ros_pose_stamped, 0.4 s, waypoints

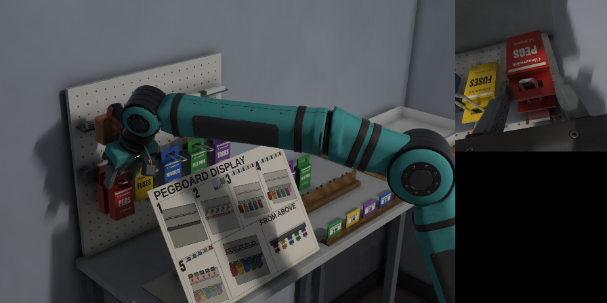R 758 518 1058, 50 8 -86, -16 99 0, 54. Camera -416 1041 1672, 75 -53 -40, -57 -82 0
pose: {position: {x: 0.7580, y: 0.5176, z: 1.0585}, orientation: {x: -0.078, y: 0.962, z: 0.020, w: 0.261}}
gripper: {position: 0.0535}

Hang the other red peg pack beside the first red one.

pose: {position: {x: 0.7630, y: 0.5179, z: 1.0577}, orientation: {x: -0.078, y: 0.961, z: 0.020, w: 0.264}}
gripper: {position: 0.0458}
